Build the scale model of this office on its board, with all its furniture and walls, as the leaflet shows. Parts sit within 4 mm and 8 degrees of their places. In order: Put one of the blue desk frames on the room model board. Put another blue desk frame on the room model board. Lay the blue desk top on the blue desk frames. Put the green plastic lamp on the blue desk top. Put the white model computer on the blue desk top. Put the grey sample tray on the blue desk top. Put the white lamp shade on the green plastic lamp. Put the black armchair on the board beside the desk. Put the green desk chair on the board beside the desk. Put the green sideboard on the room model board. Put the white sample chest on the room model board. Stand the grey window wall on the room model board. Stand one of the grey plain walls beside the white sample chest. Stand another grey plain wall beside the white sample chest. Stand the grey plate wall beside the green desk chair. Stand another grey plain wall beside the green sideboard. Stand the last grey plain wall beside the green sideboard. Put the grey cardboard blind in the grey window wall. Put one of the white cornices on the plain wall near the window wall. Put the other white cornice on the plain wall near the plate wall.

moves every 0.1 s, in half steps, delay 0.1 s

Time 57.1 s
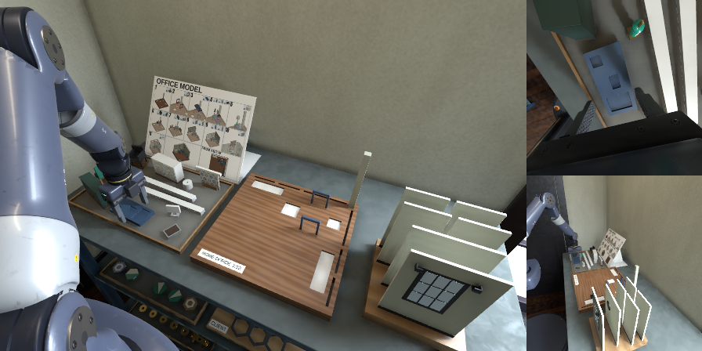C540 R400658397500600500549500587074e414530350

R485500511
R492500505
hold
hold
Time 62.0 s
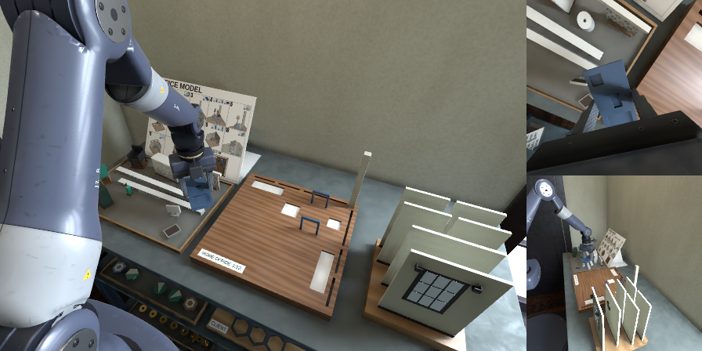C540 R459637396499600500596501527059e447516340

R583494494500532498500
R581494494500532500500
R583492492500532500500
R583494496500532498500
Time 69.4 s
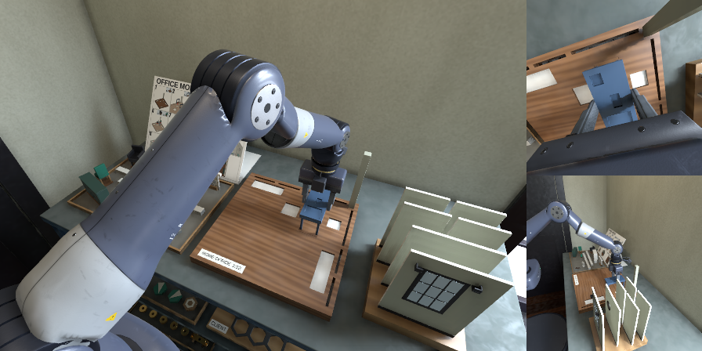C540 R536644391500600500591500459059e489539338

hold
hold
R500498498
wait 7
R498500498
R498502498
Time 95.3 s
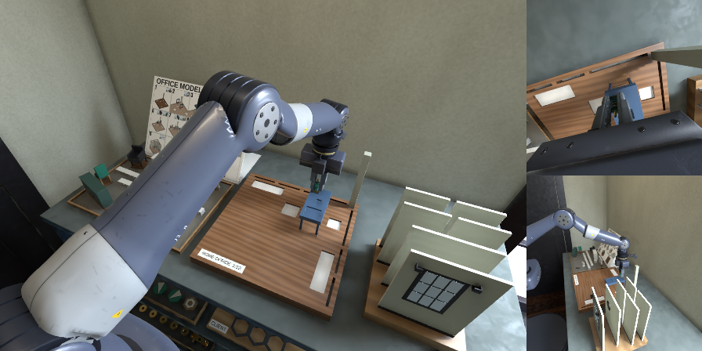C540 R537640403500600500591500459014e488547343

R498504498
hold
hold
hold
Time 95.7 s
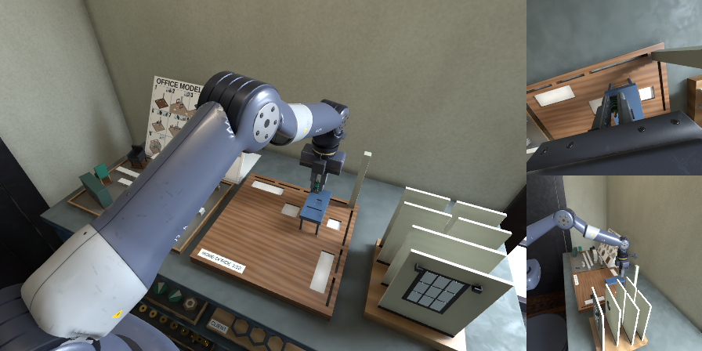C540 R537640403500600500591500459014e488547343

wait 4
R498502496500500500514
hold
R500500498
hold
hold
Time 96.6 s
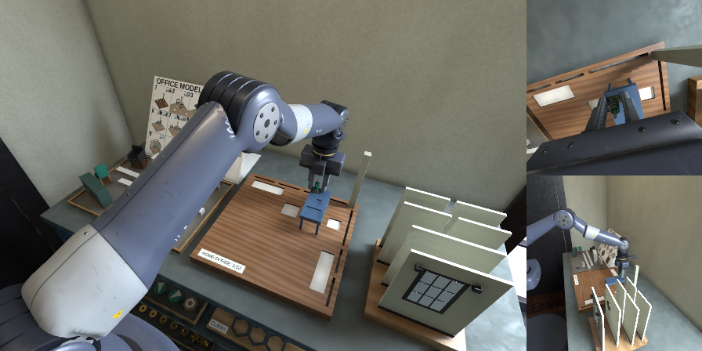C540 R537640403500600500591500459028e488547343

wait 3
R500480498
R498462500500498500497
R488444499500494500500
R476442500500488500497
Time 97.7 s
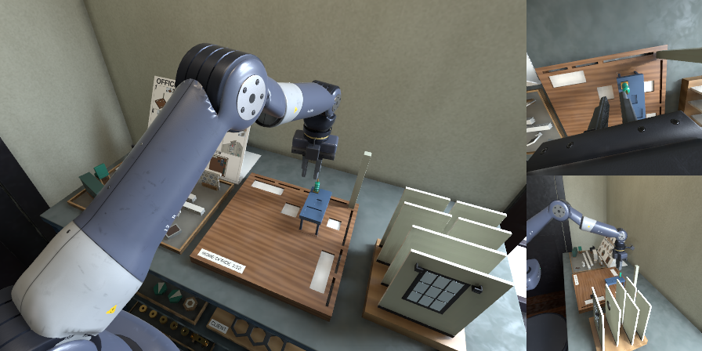C540 R527628404500600500597500477022e480535342

R435502507500466500500
R437502507500466500500
R437502505500466502500
R436498503500466502500
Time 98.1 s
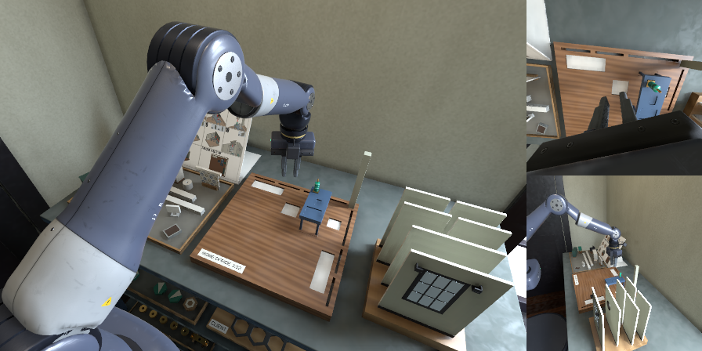C540 R513629406500600500600500503022e473530342

R434500503500466500500
R435502505500466500500
R435504505500466500500
R435504505500468500500
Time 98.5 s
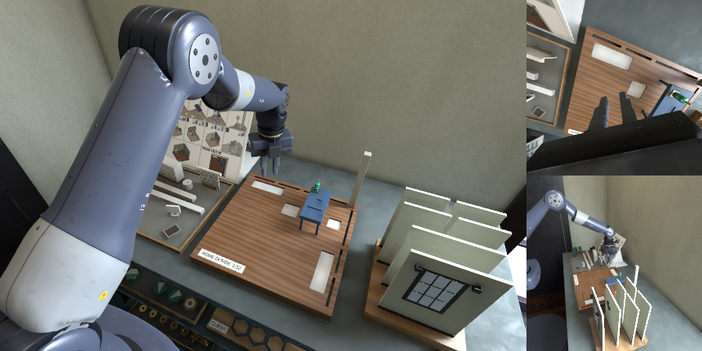C540 R499630408500600500595500530022e466526343

R436502503500468500500
R436502503500466502500
R437500505500466502500
R435498507500466500500
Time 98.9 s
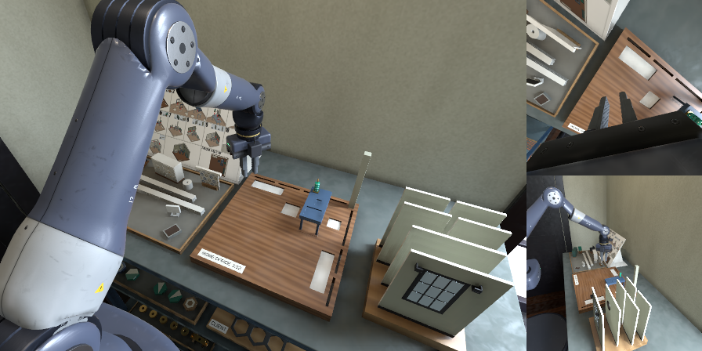C540 R484631409500600500585501553022e459524344

R435498507502466500500
R437502507502466500500
R436510503500468500500
R434516499500468500500
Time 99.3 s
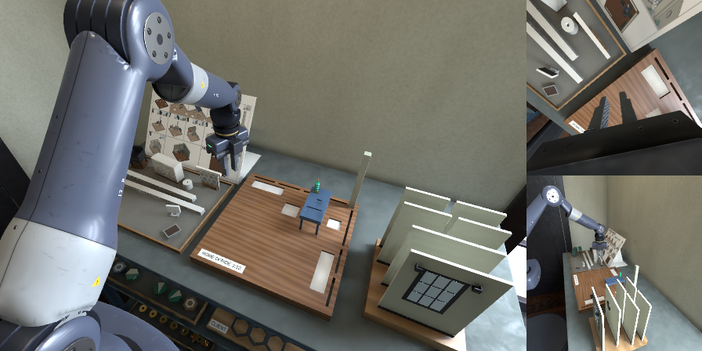C540 R470631412500600500568500573022e452523345

R436520499500466500500
R438522499500466502500
R438524497500466502500
R438524495500466500500
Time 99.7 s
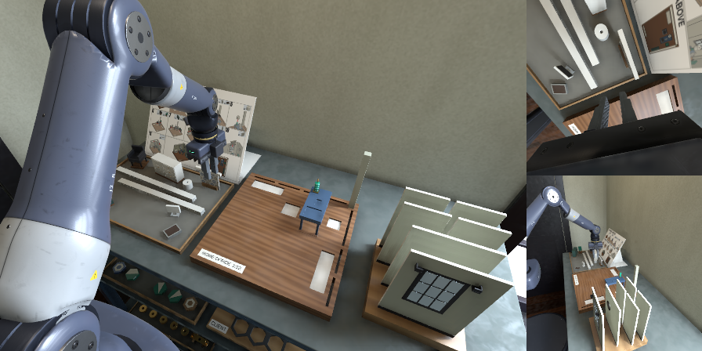C540 R456636412500600500547500588022e445524348

R436522495500466500500
R438520495502468500500
R438520493502470500500
R444518494500472502500
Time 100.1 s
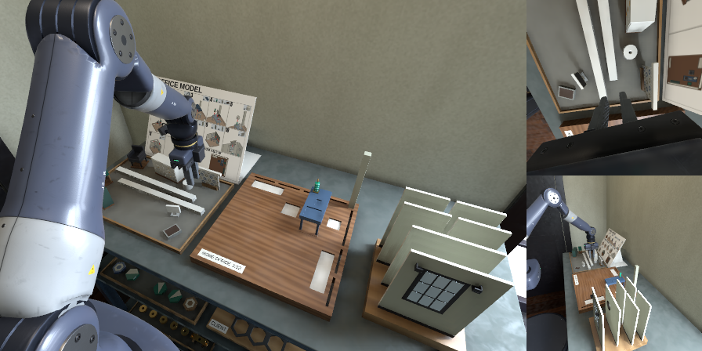C540 R442642411500600500523500597022e438525350

R456514495500476502500
R470510498500484500500
R484506497500492500500
hold
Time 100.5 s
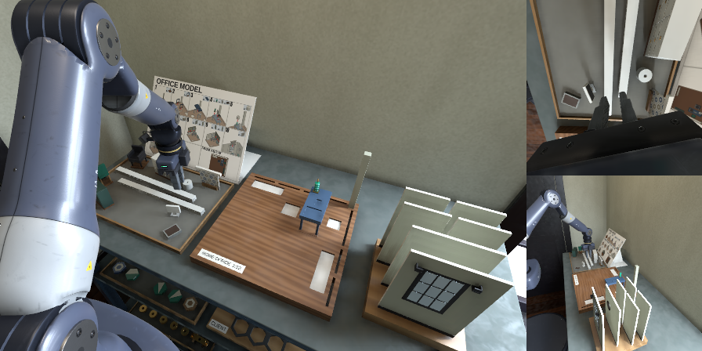C540 R433645411500600500508500600022e434527351

R502498498
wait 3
R502498498
hold
hold
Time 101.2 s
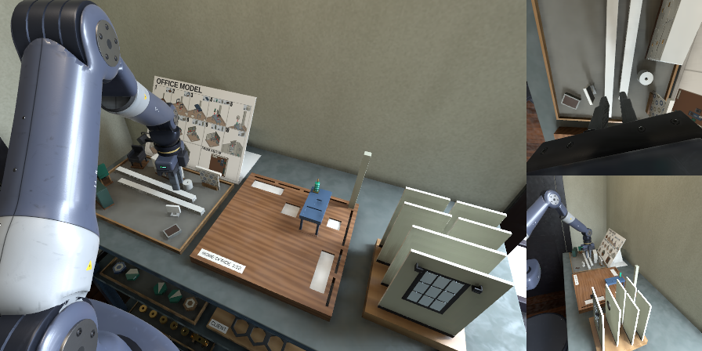C540 R433645411500600500507500600022e434527351

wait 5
R501500488
R500504478
R498506470
R495506464500502500500
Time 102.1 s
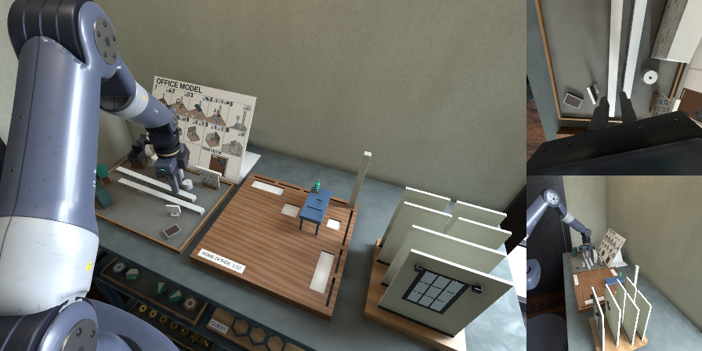C540 R433646407500600500507500600022e434525350

R493506459
R493506459
R495510465
R496514472500502500500
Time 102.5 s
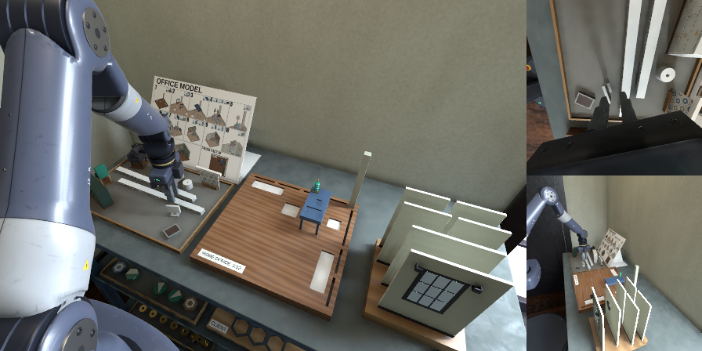C540 R431648399500600500508500600022e433523347

R499520482
R501522492
R502524496
R502522500
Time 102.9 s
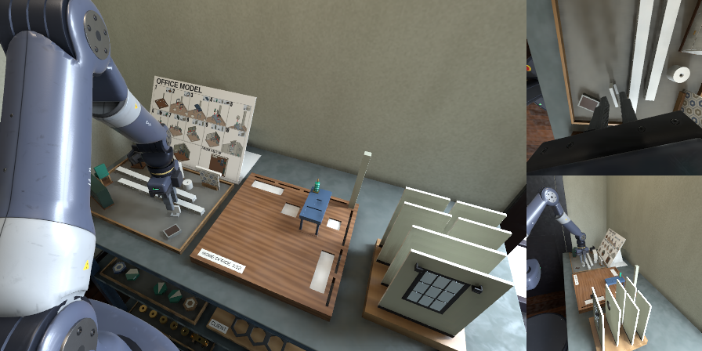C540 R431654397500600500509500600022e433525349

R502516500
R502512496
R502510496
R502506498502500500500
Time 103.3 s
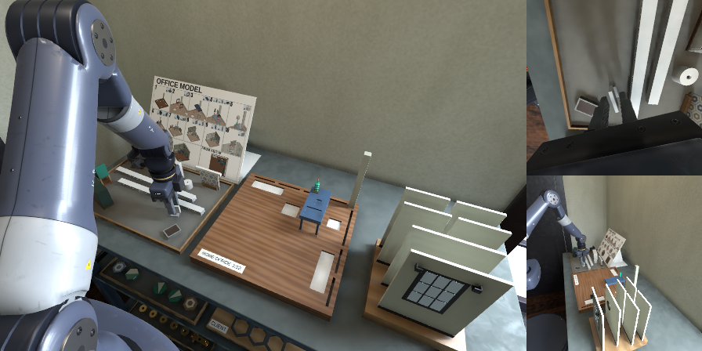C540 R431657397500600500509500600022e433527351

R500502500
R500500498
hold
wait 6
R500498498500500500497
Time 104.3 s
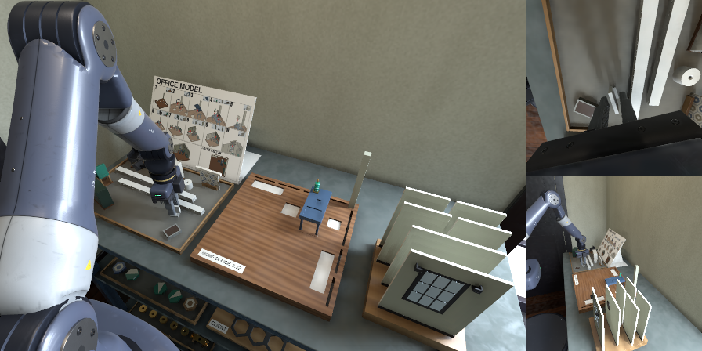C540 R431657397500600500509500600022e433527351

hold
R502498498500500500497
hold
R500498498500500500497
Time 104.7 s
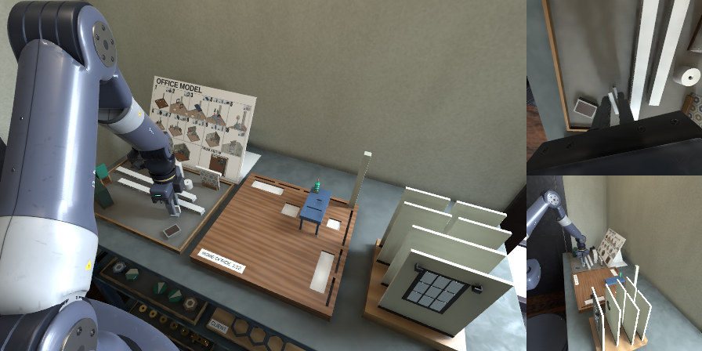C540 R431657397500600500509500600016e433527351

hold
R500500498500500500497
hold
R502498498500500500497
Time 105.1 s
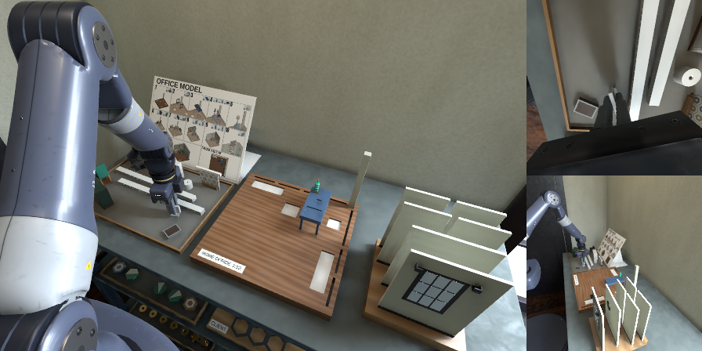C540 R431657397500600500509500600009e433528351

hold
hold
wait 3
R500482500
R500464500
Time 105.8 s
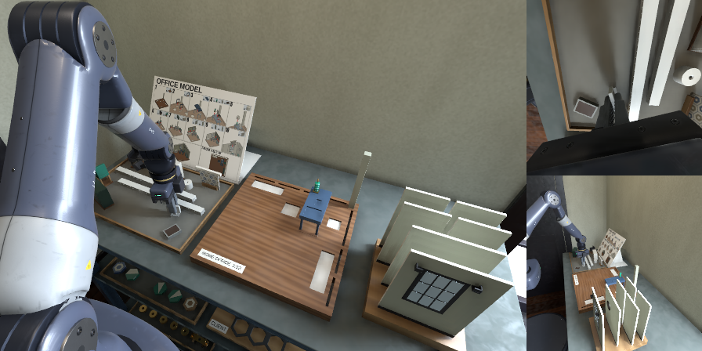C540 R431656397500600500509500600005e433527351

R502444498
R506434494500504500500
R525442494500516500500
R544460495500526500500
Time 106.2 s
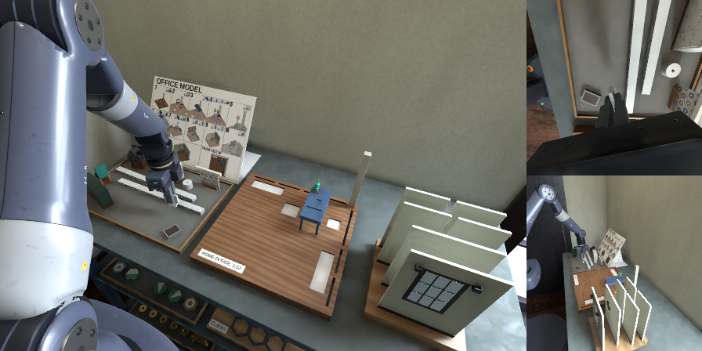C540 R433644397500600500515500599005e434519344

R552476496500530500500
R552484496500532500500
R555488494500534500500
R557486494500534500500
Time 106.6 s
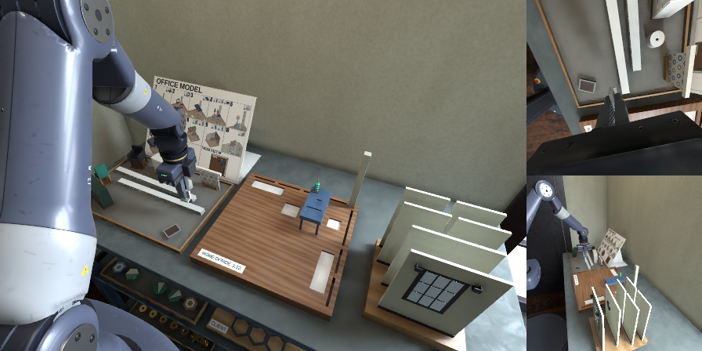C540 R445640396500600500538500592005e440516341

R557486494500532500500
R556484496500532500500
R554484496500532500500
R557484494500534500500
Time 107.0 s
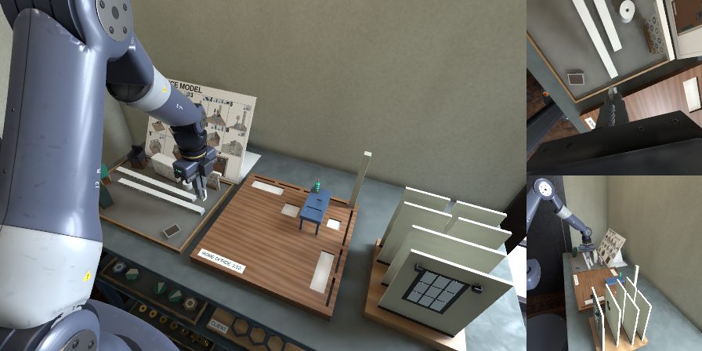C540 R457636395499600500560500580005e447515339

R555488494500534498500
R553490494500532498500
R550488496500532500500
R550486496500532500500
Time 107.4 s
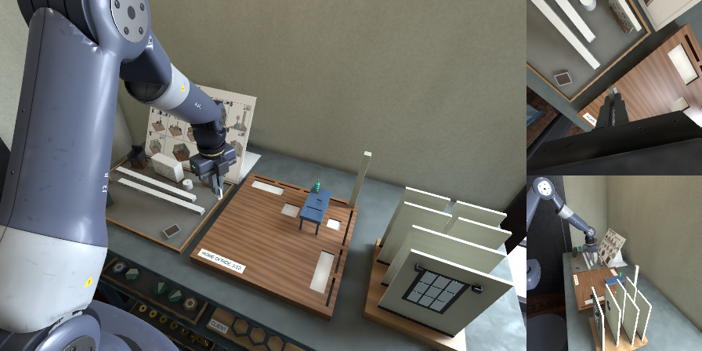C540 R469634394500600500578500562005e452515337

R550486496500532500500
R552488496500532500500
R552488496500534500500
R549488494500532500500
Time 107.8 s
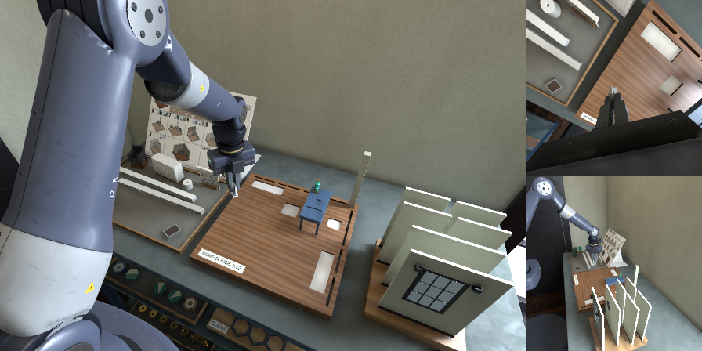C540 R482631394500600500593500537005e458515336

R553488494500532498500
R557490494500532498500
R564494497500532500500
R570496497500534500500
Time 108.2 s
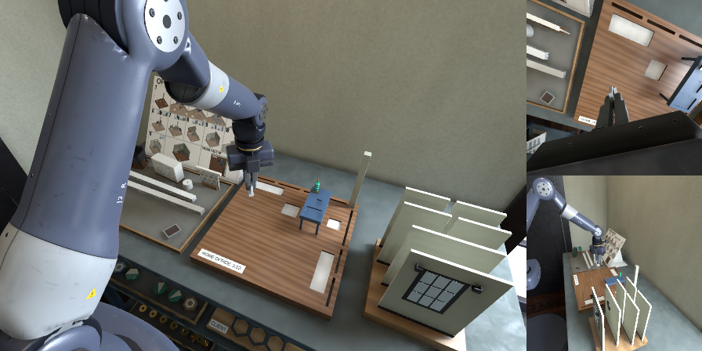C540 R493630393500600500599500517005e464517335

R572496497500534500500
R571496493502532500500
R569498493502530500500
R569500495500528498500
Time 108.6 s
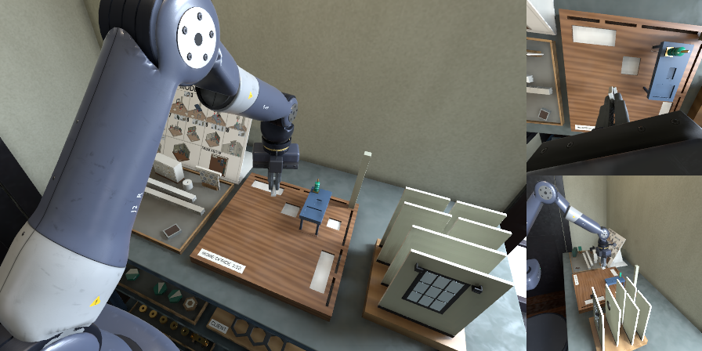C540 R509629392499600501600501492005e472520334

R564502497500528498500
R556502496500526500500
R550500496500522500500
R546498497500520500500
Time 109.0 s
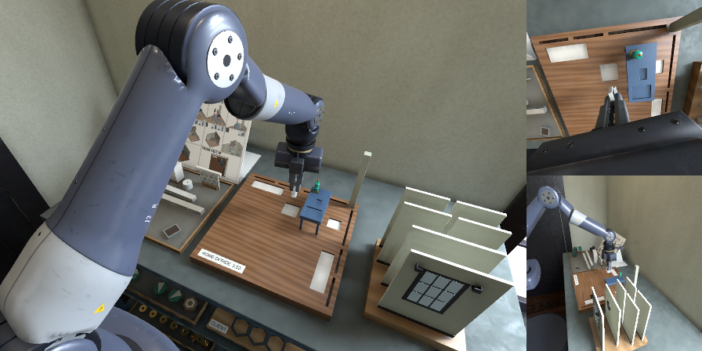C540 R522630391500600500596500472005e479525335

R544496497500518498500
R540500497500514498500
R538504497500510500500
R534510497500508500500
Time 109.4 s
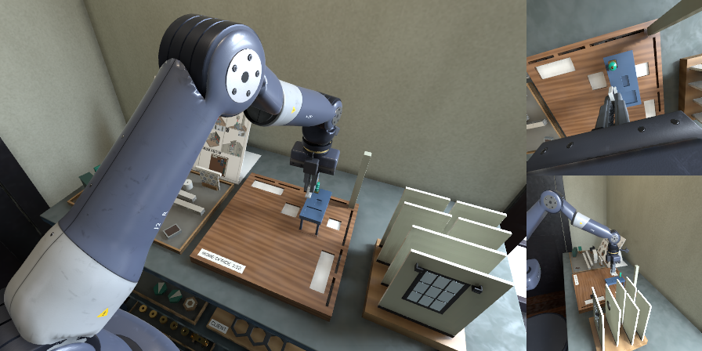C540 R531630391500600500592500462005e483530335

R526510496
R520508496
R514504497
R510504499
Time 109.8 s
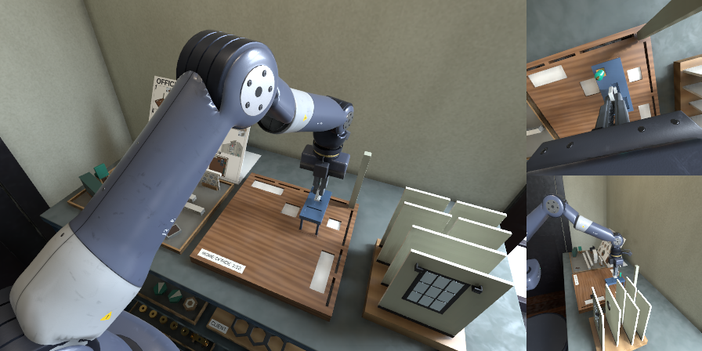C540 R537632390500600500592500460005e486533335

hold
hold
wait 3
R498498498
hold
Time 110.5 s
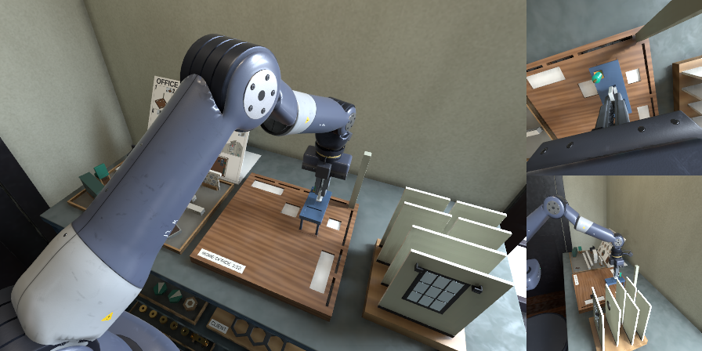C540 R537633390500600500592500460005e487533335

R498498498
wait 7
R498502498
R498504496
R498506496
R500508498
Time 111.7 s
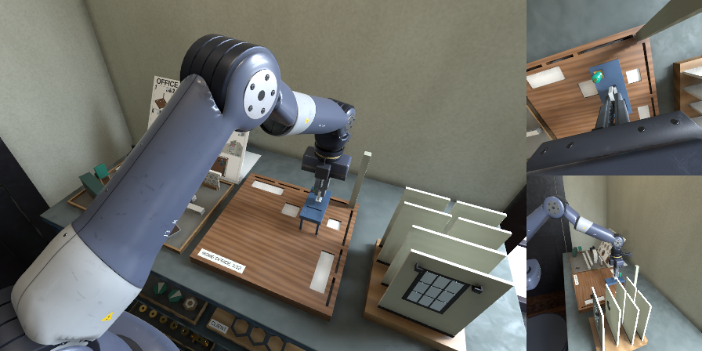C540 R537634390500600500592500460005e487534335

R498508498
R498504498502500502500
R498500498
R500498498500500500500
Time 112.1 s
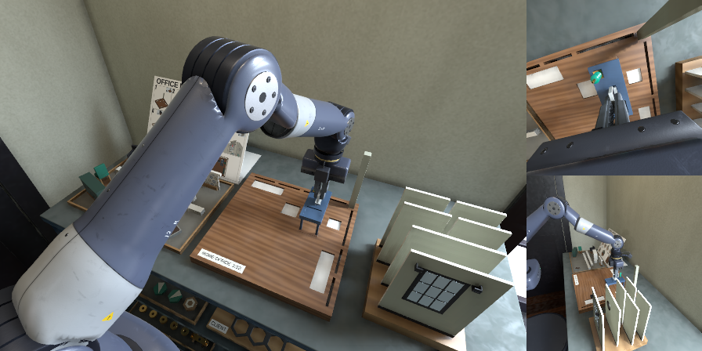C540 R536635390499600501592501460005e487534335

hold
hold
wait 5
R498500498
hold
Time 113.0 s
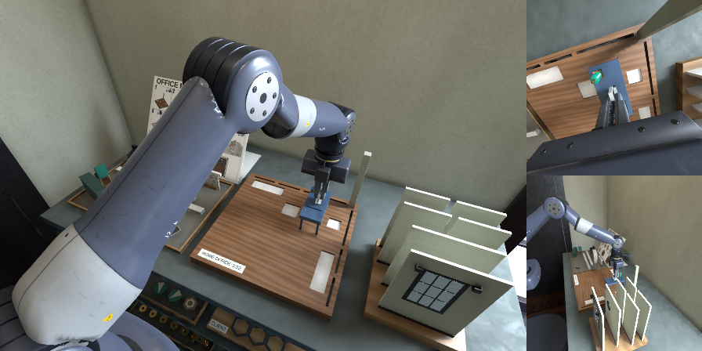C540 R536635390500600500592501460005e487534336

R498500500
R498502500
R500502500
R500502500
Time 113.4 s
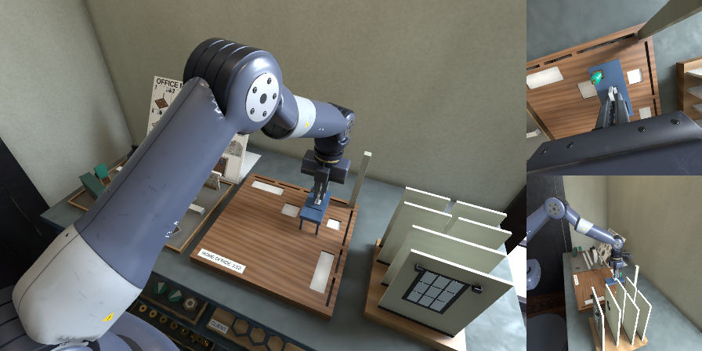C540 R536636390500600500592501460005e487535336

hold
R498502498
R498504498
hold
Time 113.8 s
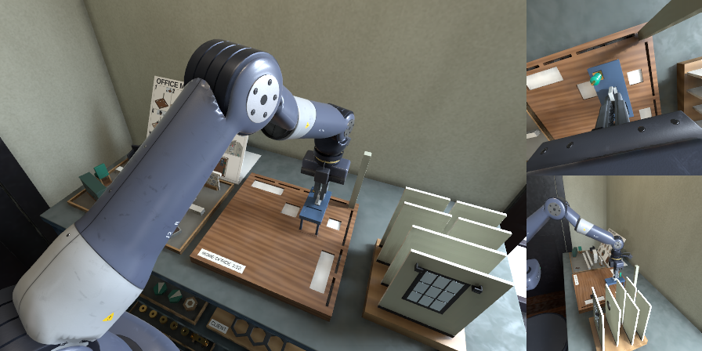C540 R536637390500600500592501460005e488535336

R500502498
R498502498
hold
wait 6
R498500498500500500514
